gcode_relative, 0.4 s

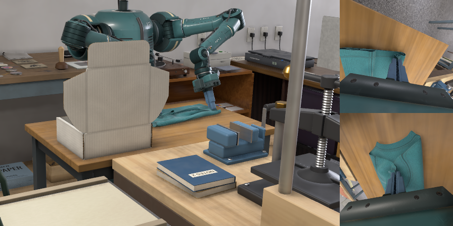R 414 -131 31, 44 -3 -90, -90 6 -44, 2. L 469 102 26, 43 -3 -90, 90 -6 43, 3. Base. Camera 1850 -1389 561, -71 65 -27, 67 74 4

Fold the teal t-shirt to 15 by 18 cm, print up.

T1 G91 G1 X-6.8 Y-0.3 Z0.0 A0.1 B1.0 C0.0 S8.3
T2 G91 G1 X-0.6 Y-0.1 Z-0.8 A0.1 B1.1 C0.0 S18.2
